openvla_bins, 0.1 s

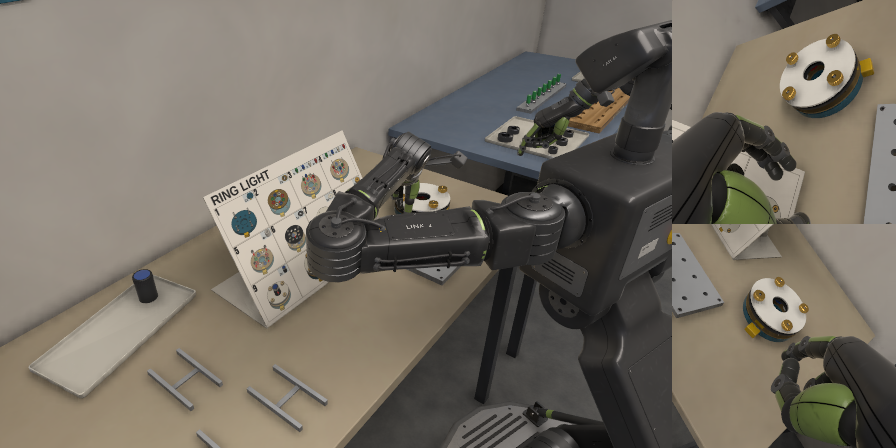R 532 -184 1295, 5 84 54, -98 -8 21, 0, tips 33 78 94, 28 110 122, 5 40 64, -10 38 59, -22 38 55. L 161 -34 1186, 2 83 56, 1 56 -83, 36, tips 15 -21 124, 23 -73 126, 6 -73 126, -10 -40 66, -21 -39 60. Base. Camera 1614, -2 -83 -55

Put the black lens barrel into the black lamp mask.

128 128 128 128 128 128 0 128 128 128 128 128 128 128 128 128 128 128 128 128 128 128 128 128 128 128 128 128 98 128 128 128 128 128 128 128 128 128 128 128 128 128 128 128 127 136 129
